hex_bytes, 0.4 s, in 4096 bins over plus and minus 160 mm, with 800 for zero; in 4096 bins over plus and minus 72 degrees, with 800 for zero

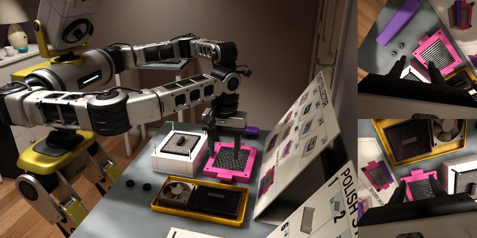R 100 448 720, 0 100 0, -94 0 35, 58. L 128 423 906, 0 100 0, 24 0 -97, 57. Base. Camera 1351, -2 43 90, 100 6 0

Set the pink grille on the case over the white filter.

7F98088CE8008008007858F08378628017F96257A3800800800
